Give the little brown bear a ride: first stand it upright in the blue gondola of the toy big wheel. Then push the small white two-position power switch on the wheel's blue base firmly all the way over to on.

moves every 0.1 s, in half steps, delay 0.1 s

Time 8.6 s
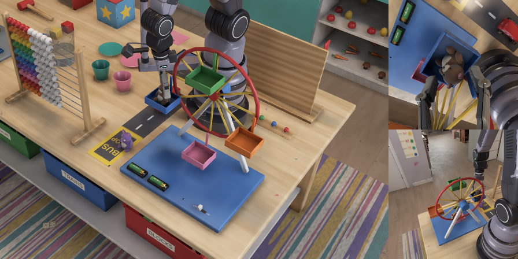C543 R489686498510599506477496597047

R443468489485506519500
R434490482483504523500
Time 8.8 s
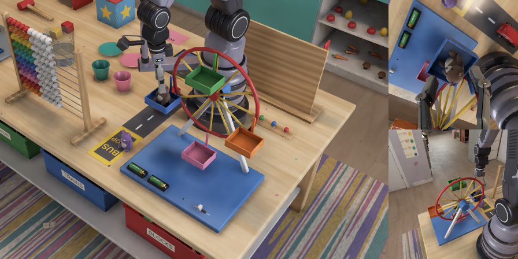C543 R484682497505600502479499598047

R447516463482494525500
R467538441483484523460
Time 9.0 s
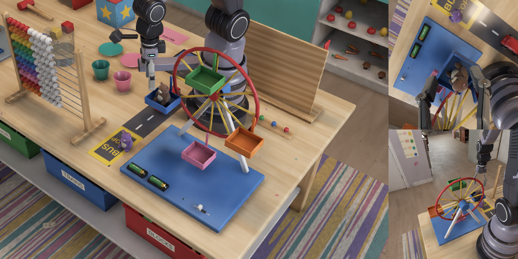C543 R477681494497600495480504598047

R490554421487476518460
R507562415490472512460
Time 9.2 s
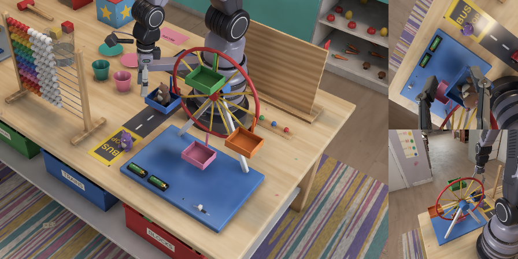C543 R475686487490599489473508596043

R522566412493472508460
R526568412494472505500
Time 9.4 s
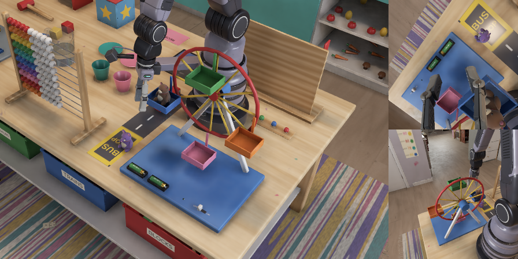C543 R476693479487598485463509592028

R530566414495474503500
R530566414495476503500
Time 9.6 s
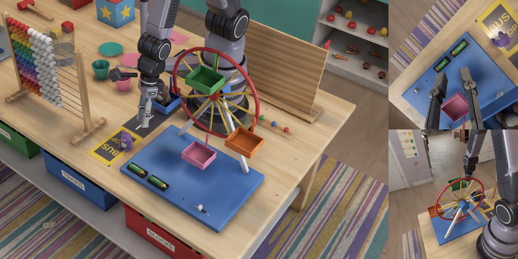C543 R478700469487598482454510588010

R536568418495476503500
R542570421496474502500
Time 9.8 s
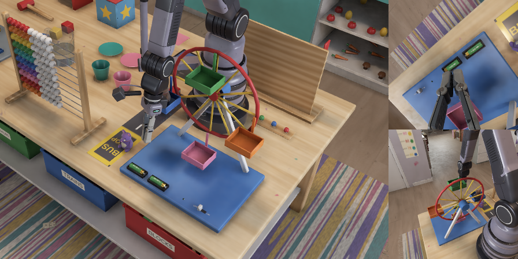C543 R481706461488597480447511584000

R553570429498474501500
R563570440502476499500
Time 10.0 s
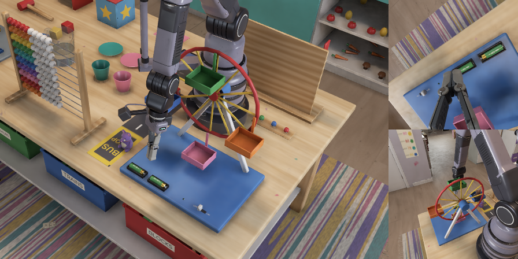C543 R486714453489597478439511578000

R573568455504474498500
R581564469508474498500
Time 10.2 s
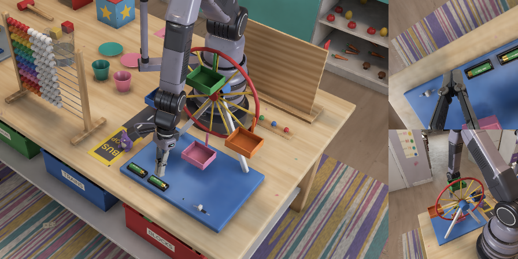C543 R493721447491597478432511573000

R578552486510476497500
R572542499510478497500
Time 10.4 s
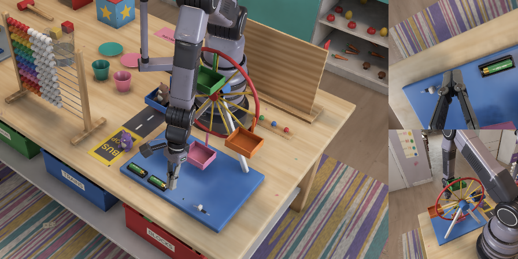C543 R501727444494598480426509566000

R555528505506484499500
R538518507504490500500
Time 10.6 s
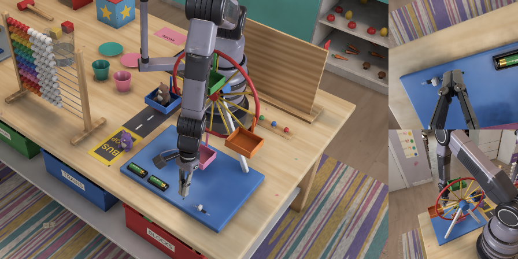C543 R508731444496598483421507561000

R521508505504494498500
R507502501502498499500
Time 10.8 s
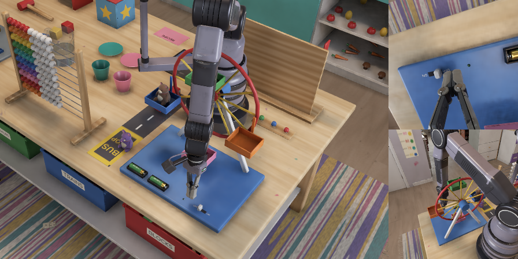C543 R511733445497599484419507559000

hold
R500500500
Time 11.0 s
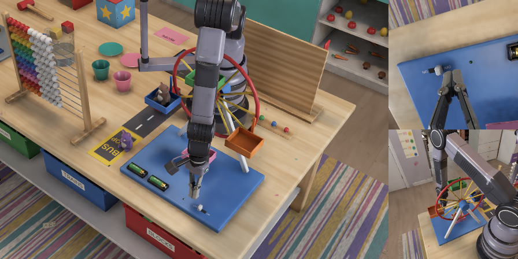C543 R511733445497599485419507558000

hold
hold
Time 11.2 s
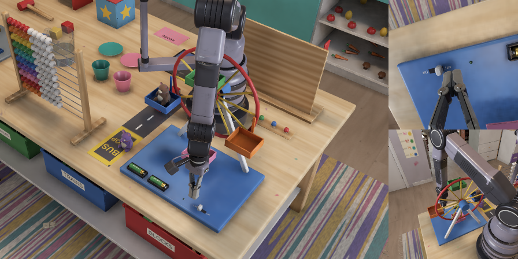C543 R511733445497599484419507559000

R499512498
R500522496
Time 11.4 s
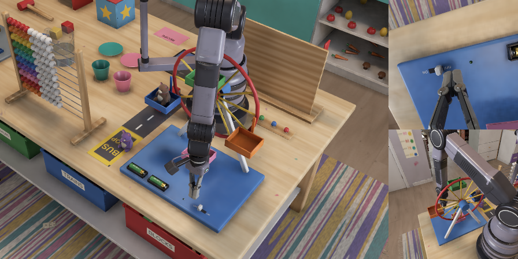C543 R511733445497599484419507559000

R505526493
R511522490
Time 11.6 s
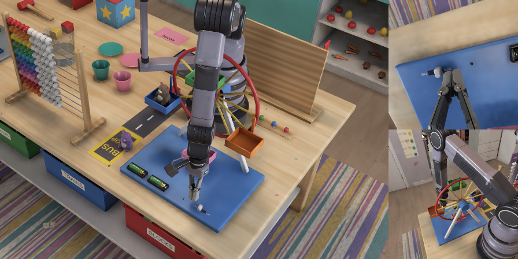C543 R512736445497599485419507559000

R513514486
R516504487499500498500
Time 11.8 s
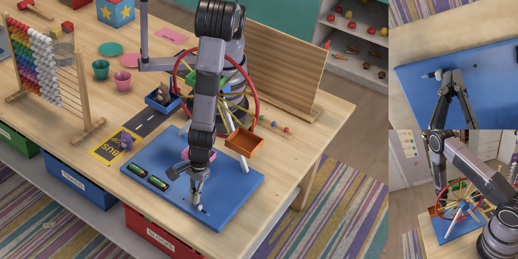C543 R513738443497599485419507558000

R516500487
R515500490
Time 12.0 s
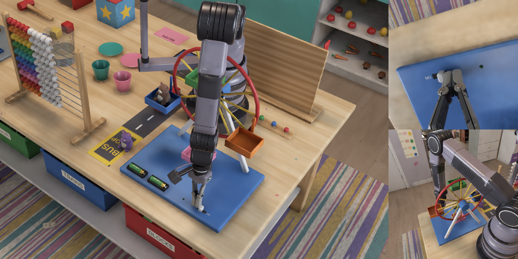C543 R514738442498599484419507558000

R510500493
hold
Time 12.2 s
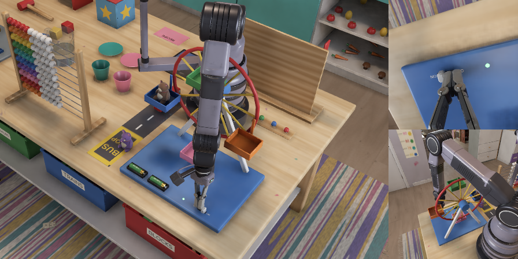C543 R516738441498599484419507558000

hold
hold
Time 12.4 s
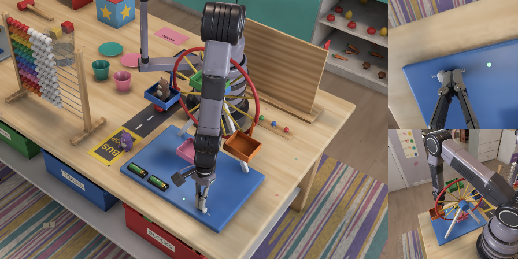C543 R516738441498599485419507558000

R497490499
R491476500498500501540
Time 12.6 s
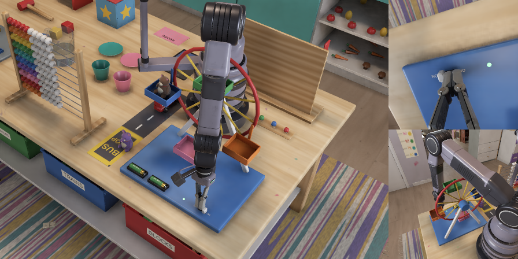C543 R516738441498599485419507558000

R484456495494500501540
R478440484490500503540
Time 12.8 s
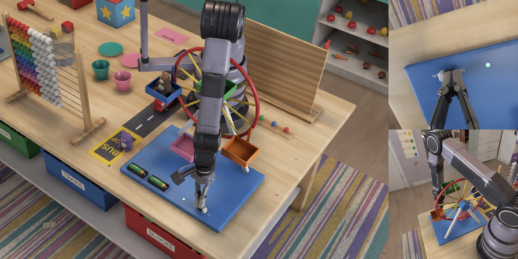C543 R515735441497599484419508558002

R470428468484500504540
R463424456482500505540
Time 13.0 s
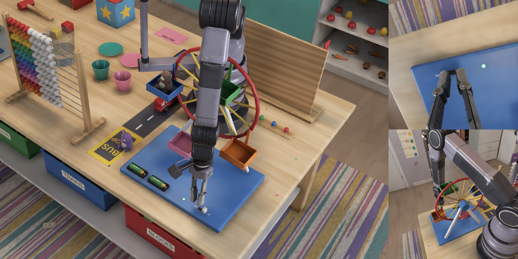C543 R512728439496598479419509558018

R462432452482500505540
R466444457484500504540
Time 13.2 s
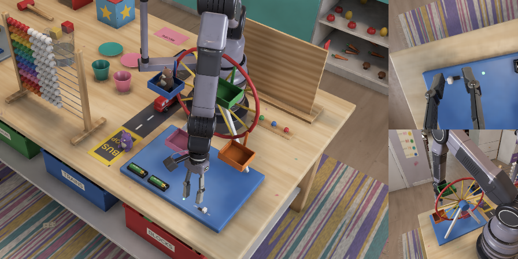C543 R508720434494596473419512557036

R473460469488500504540
R483472480492500502500
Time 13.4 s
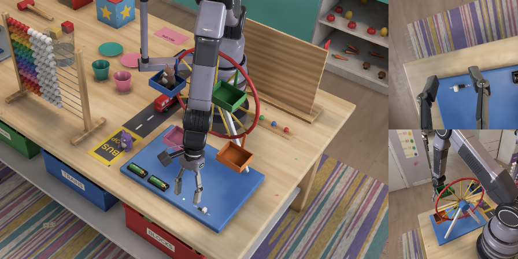C543 R505715430493594468419513557054

R490486489
R495496496498500501500
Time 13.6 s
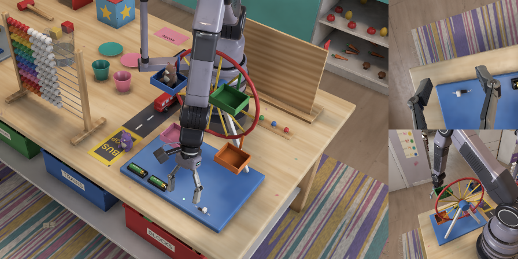C543 R504712428492593465419514557071

hold
R500500500
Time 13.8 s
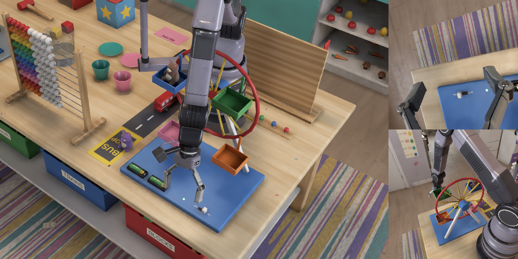C543 R503712428492593465419514556080

hold
hold
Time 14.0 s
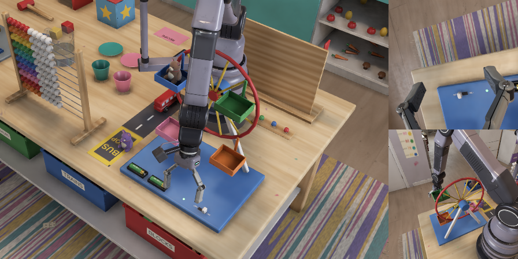C543 R503712428492593465419514557080

hold
hold
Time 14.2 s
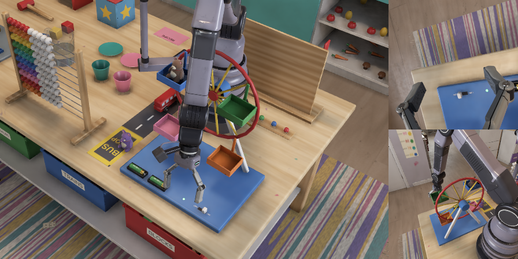C543 R503712428492593465419514557080

hold
hold
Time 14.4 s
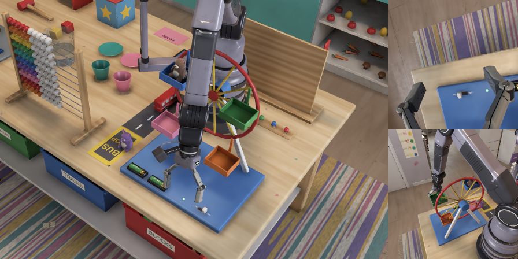C543 R503712428492593465419514556080

hold
hold
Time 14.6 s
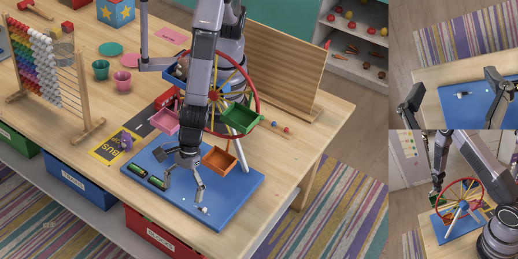C543 R503712428492593465419514556080

hold
hold
